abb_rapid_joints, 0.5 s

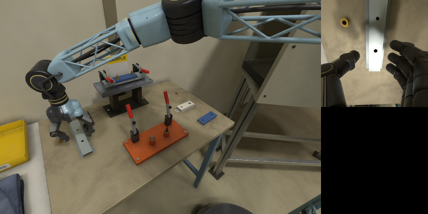R joints 4 95 62 54 100 -68 -25, 872 270 73, 0 -6 -100, -28 -96 6, 63, tips 0 -45 176, 30 41 178, 0 41 178, -30 41 178. Torso joints 816. Base. Camera 334 421 583, 45 -65 -62, -80 -60 5
MoveAbsJ [4.3,94.7,62.3,54.1,100.4,-67.5,-24.6], vmax, fine, tool0;
g_MoveTo 62.6;
Set_thumb [0.0,-45.3,176.1];
Set_index [30.3,40.8,178.0];
Set_middle [0.0,40.6,178.1];
Set_ring [-30.3,40.5,177.9];
Set_torso [816.3];
Set_base [0.0,0.0,0.0];

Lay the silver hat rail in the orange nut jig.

MoveAbsJ [2.2,98.0,63.7,46.2,101.9,-67.5,-30.9], vmax, fine, tool0;
Set_thumb [0.0,-44.2,176.1];
Set_index [30.3,42.1,178.0];
Set_middle [0.0,41.9,178.0];
Set_ring [-30.3,41.8,177.9];
Set_base [0.1,0.0,0.0];
